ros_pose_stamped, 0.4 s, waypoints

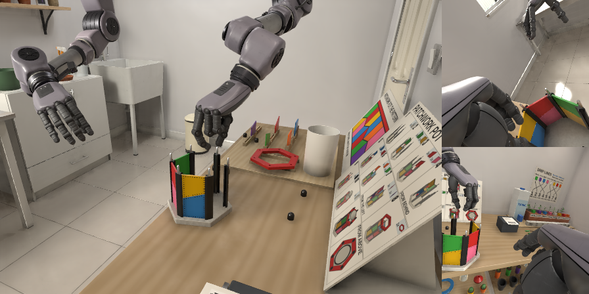R 349 12 183, -16 43 -89, 63 73 24, 96, tips 15 -12 123, 26 105 124, 5 106 125, -16 106 122, -40 102 103. L 291 324 188, 5 -2 -100, -79 62 -5, 18, tips 15 -30 124, 22 -63 125, 5 -63 125, -11 -40 65, -27 -38 59. Base. Camera 828 564 426, -85 -35 -39, -39 92 2
right_pose: {position: {x: 0.3495, y: 0.0122, z: 0.1825}, orientation: {x: -0.315, y: -0.918, z: -0.184, w: 0.153}}
right_gripper: {position: 0.0960}
right_thumb: {thumb_x: 0.0151, thumb_y: -0.0120, thumb_z: 0.1231}
right_index: {index_x: 0.0259, index_y: 0.1055, index_z: 0.1244}
right_middle: {middle_x: 0.0050, middle_y: 0.1062, middle_z: 0.1253}
right_ring: {ring_x: -0.0161, ring_y: 0.1062, ring_z: 0.1217}
right_little: {little_x: -0.0397, little_y: 0.1020, little_z: 0.1032}
left_pose: {position: {x: 0.2907, y: 0.3241, z: 0.1884}, orientation: {x: -0.437, y: 0.899, z: -0.021, w: 0.019}}
left_gripper: {position: 0.0176}
left_thumb: {thumb_x: 0.0149, thumb_y: -0.0301, thumb_z: 0.1241}
left_index: {index_x: 0.0219, index_y: -0.0629, index_z: 0.1254}
left_middle: {middle_x: 0.0050, middle_y: -0.0626, middle_z: 0.1248}
left_ring: {ring_x: -0.0114, ring_y: -0.0405, ring_z: 0.0655}
left_little: {little_x: -0.0271, little_y: -0.0381, little_z: 0.0590}
base: {forward: 0.0000, left: 0.0000, turn_left: 0.000}

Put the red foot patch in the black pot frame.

right_pose: {position: {x: 0.3494, y: 0.0122, z: 0.1825}, orientation: {x: -0.315, y: -0.918, z: -0.184, w: 0.153}}
right_thumb: {thumb_x: 0.0150, thumb_y: -0.0119, thumb_z: 0.1231}
right_index: {index_x: 0.0259, index_y: 0.1054, index_z: 0.1244}
right_ring: {ring_x: -0.0161, ring_y: 0.1062, ring_z: 0.1218}
left_pose: {position: {x: 0.2581, y: 0.3350, z: 0.1881}, orientation: {x: -0.237, y: 0.971, z: -0.015, w: 0.004}}
left_thumb: {thumb_x: 0.0150, thumb_y: -0.0302, thumb_z: 0.1242}
left_index: {index_x: 0.0215, index_y: -0.0625, index_z: 0.1254}
left_middle: {middle_x: 0.0050, middle_y: -0.0626, middle_z: 0.1247}
left_ring: {ring_x: -0.0114, ring_y: -0.0404, ring_z: 0.0656}
left_little: {little_x: -0.0275, little_y: -0.0382, little_z: 0.0585}
base: {forward: -0.0001, left: 0.0000, turn_left: 0.000}
